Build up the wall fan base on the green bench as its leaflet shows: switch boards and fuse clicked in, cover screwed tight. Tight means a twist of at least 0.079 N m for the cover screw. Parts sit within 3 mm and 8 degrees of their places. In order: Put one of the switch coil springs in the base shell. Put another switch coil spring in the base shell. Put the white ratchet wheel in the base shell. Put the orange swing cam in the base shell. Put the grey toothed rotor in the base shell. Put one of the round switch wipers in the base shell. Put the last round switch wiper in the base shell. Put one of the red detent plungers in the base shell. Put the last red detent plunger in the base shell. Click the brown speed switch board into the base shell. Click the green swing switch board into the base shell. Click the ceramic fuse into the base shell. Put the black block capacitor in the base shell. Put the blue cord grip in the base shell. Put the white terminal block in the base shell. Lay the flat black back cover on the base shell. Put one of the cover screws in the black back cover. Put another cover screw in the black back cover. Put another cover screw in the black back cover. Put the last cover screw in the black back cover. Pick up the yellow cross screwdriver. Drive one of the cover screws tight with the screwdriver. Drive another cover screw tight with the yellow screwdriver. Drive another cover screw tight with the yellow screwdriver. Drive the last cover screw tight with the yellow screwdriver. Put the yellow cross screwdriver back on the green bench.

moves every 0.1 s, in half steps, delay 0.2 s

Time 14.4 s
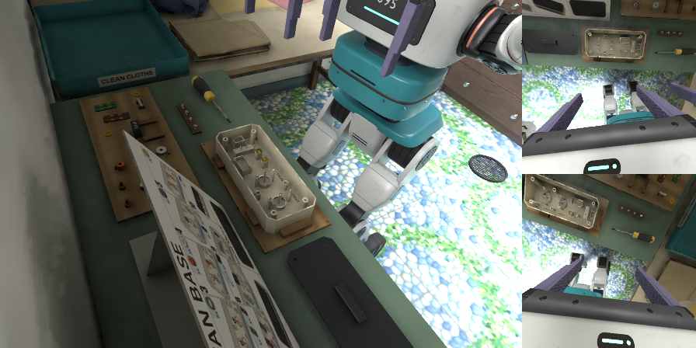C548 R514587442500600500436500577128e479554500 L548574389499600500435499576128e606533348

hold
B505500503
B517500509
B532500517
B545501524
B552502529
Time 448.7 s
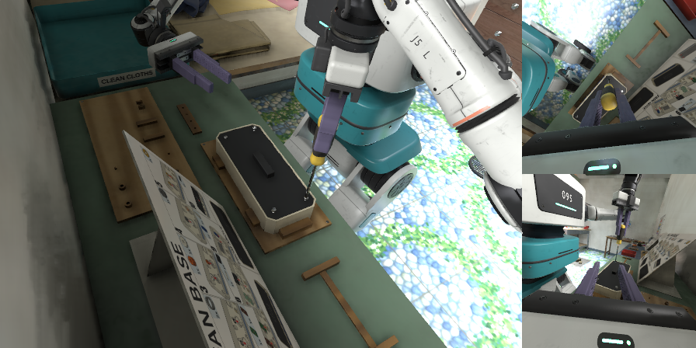C548 R489611414575507434434501425044e468583524 L535596355500600499479499402029e581563307

L499496498
L499494498
L501494502
L501496502
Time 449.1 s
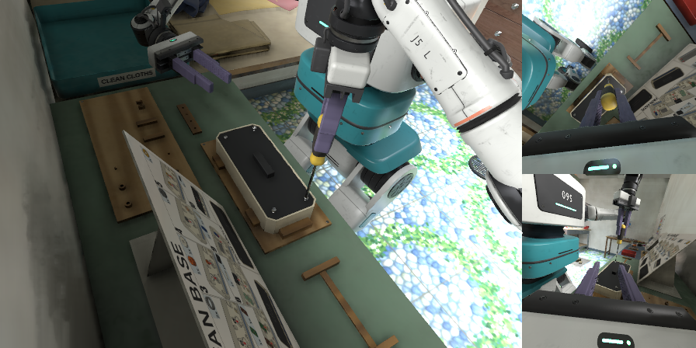C548 R489611414575507434434500425044e468583524 L535596354501600499484500401029e581562307

hold
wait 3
L502500499501500502500
hold
L500498500500480500500e520476498
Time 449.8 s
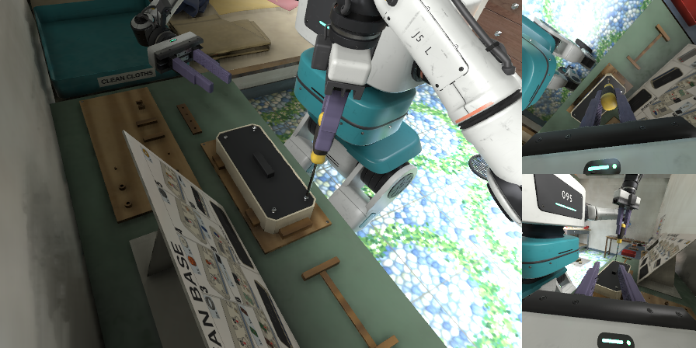C548 R489611414575507434434500425044e468583524 L535595355501600499484499401029e581562307

L502498499500444500500e539444504
L502498499500418500500e546438507
L502500499501412502500e532456507
L499500498500412500500e518474505
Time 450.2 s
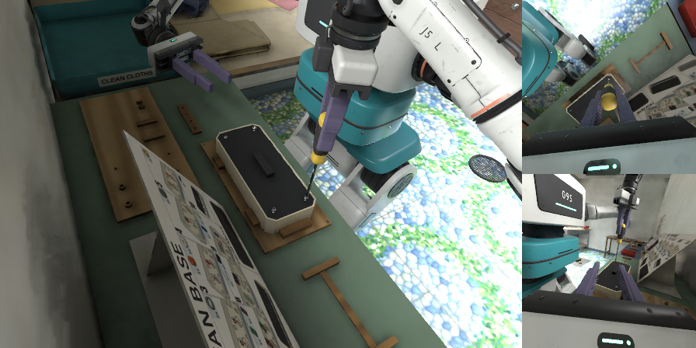C548 R489611414575507434434500425044e468583524 L535595354501600499504499400029e586556307

L502500499500410500500
L501498502498410501500
L502498503498412501500
L501500502500412500500e506482505
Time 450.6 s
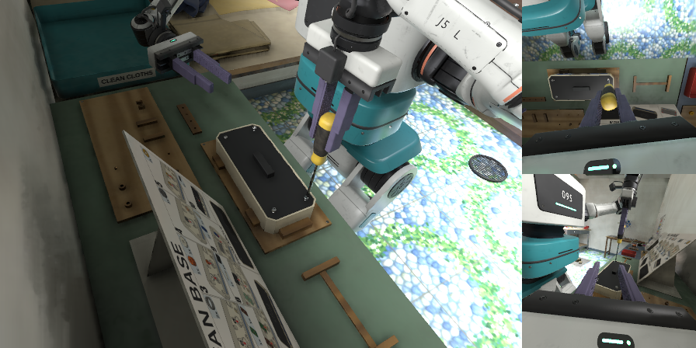C548 R489611414575507434434501425044e468583524 L536595354500600500572500431029e592548309

L499500498502412499500e509480506
L498498497502412499500e507482507
L499498498500412500500e507484507
L498500501499412498500e507484507
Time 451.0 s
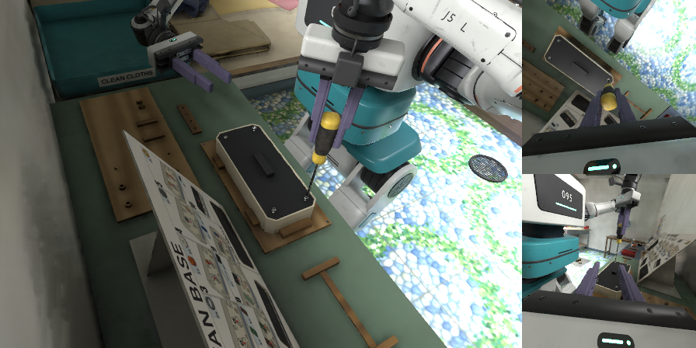C548 R489611414575507434433500425044e468582524 L536595354501600500599499483029e593545310

L501500502500410500500e506484508
L501498502500410500500e509484506
L502498499500412500500e507484507
L500500500500412500500e507484507
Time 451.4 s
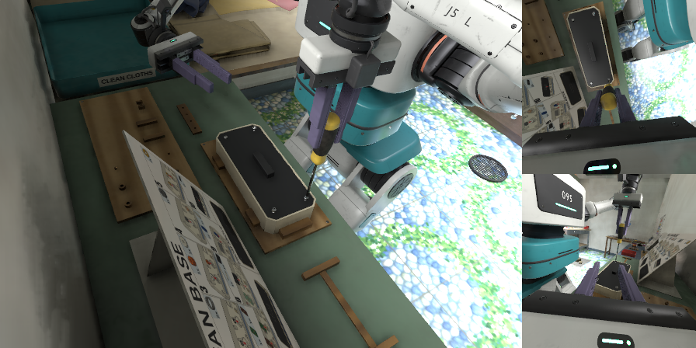C548 R489611414575507434434501425044e468583524 L536595355501600501587499549029e595542311

L501500502500410500500e506484508
L501500502500412500500e507484510
L498500501500412500500e507484510
L500498500500410500500e507484510
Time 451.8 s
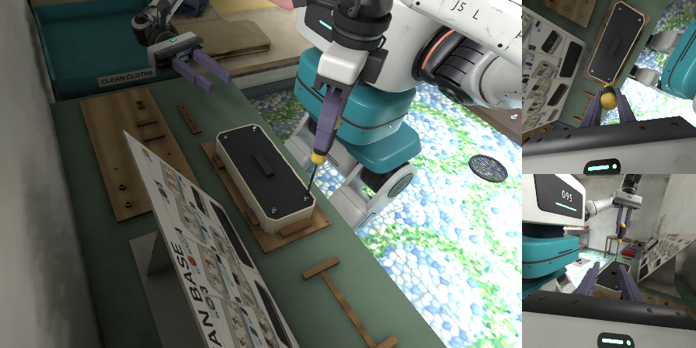C548 R489611414575507434434500425044e468582524 L536595355500600501536499593029e597538312

L501498502500410500500e509482509
L501500502500412500500e509484509
L498500501500412500500e505492507
L498500497502412499500e505492507
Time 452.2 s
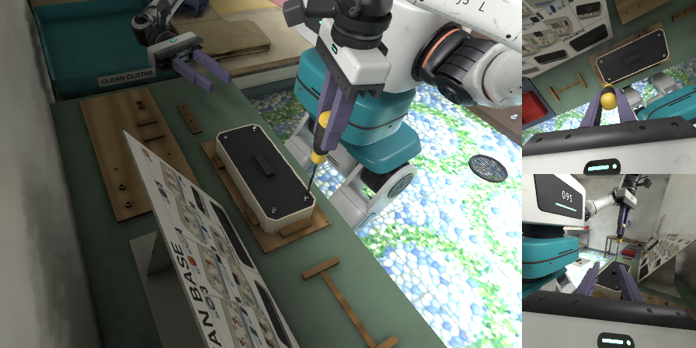C548 R489611414575507434434500425044e468583524 L536595355500600501462499592029e599534315

L499498498500410500500
L500500500500410500500
L500500500500412500500
L500500500500432500500
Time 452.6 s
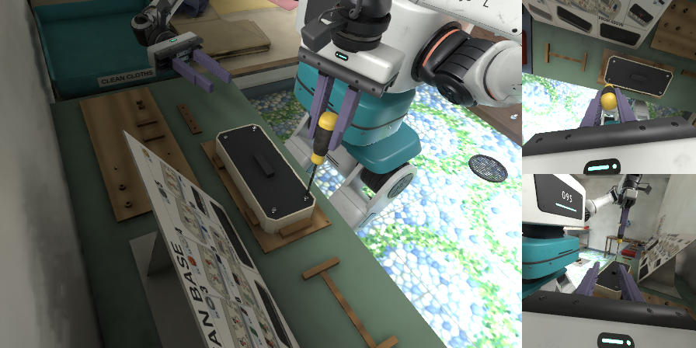C548 R489611414575507434434500425044e468583524 L535595355500600501416499555029e600532316

L499498498500468500500
L500500500500492500500
L500500500
hold
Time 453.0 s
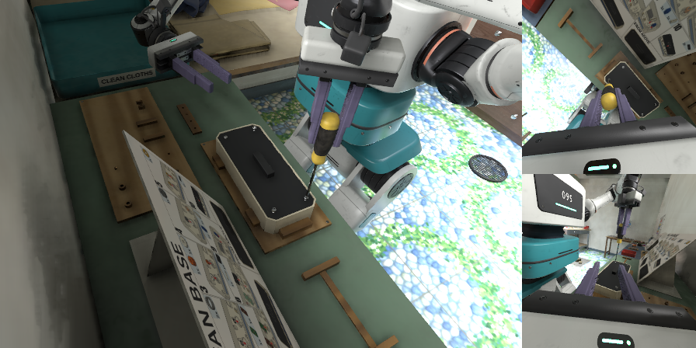C548 R489611414575507434434500425044e468583524 L535595355500600500400500510029e601530317

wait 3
L500500503
Le501492504
hold
hold
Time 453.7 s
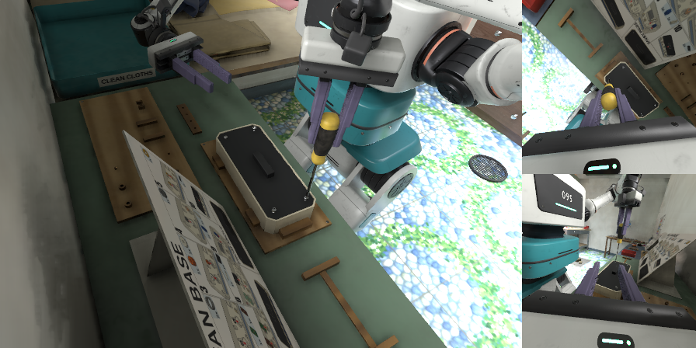C548 R489611414575507434434500425044e468583524 L535595355499600500400499509029e601530317

L500500500
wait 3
L500502500
hold
L500504500
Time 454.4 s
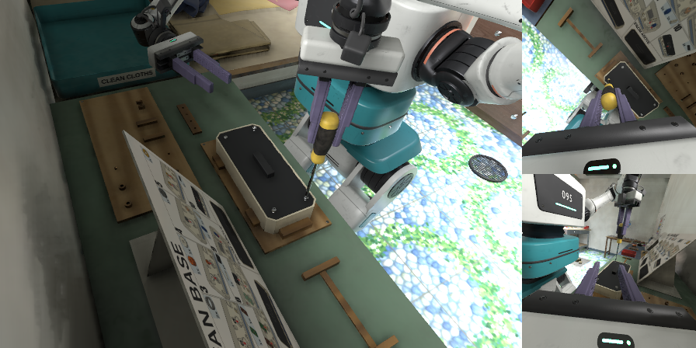C548 R489611414575507434434500425044e468583524 L535595355500600500400499509029e601529318

L500504500
L500504500
L500504500
L500506500
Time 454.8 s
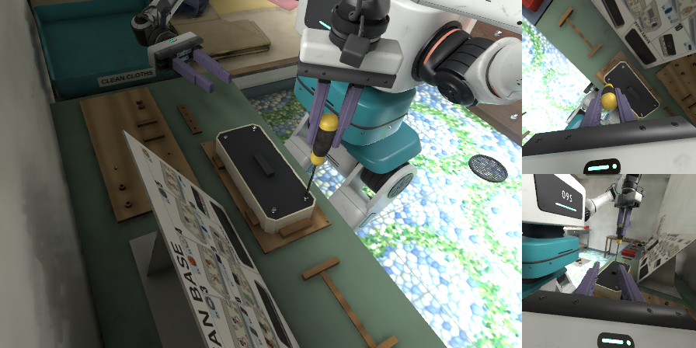C548 R489611414575507434434500425044e468583524 L535596355500600500400500509029e601529318

L500506500
hold
hold
L500504500
hold
hold
L500506500
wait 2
L500508500500512500500
L500508500500536500500
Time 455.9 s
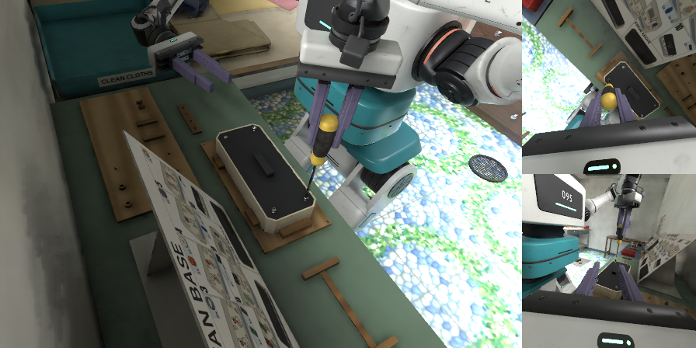C548 R489611414575507434434500425044e468583524 L535596355500600500400500509029e601529318

L500508500500552500500
L499506498502556499500
L500506497503558500500
L503506498501558502500
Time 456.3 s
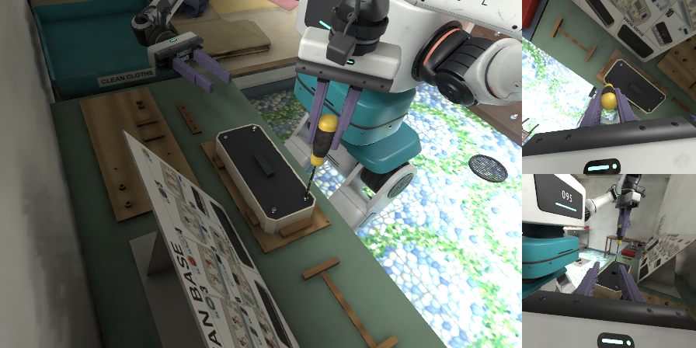C548 R489611414575507434434500425044e468583524 L535596355500600500405500532029e600531317

L500506500500558500500
L500506500500558500500
L500508500500558500500
L500508500500556500500
